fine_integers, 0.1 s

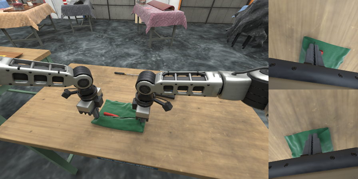R 405 -22 886, 0 0 -100, -99 16 0, 2. L 420 191 888, -1 0 -100, 99 -17 0, 2. Base. Camera 123 4 1323, 73 3 -68, 5 -100 0
40539,-2205,88610,-20352,23877,-43,165,41957,19080,88758,-24035,-20203,83,181,0,0,0

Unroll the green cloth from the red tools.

40341,-2167,89049,-20334,23880,-39,0,41805,19117,89104,-24027,-20210,76,0,-9,6,0
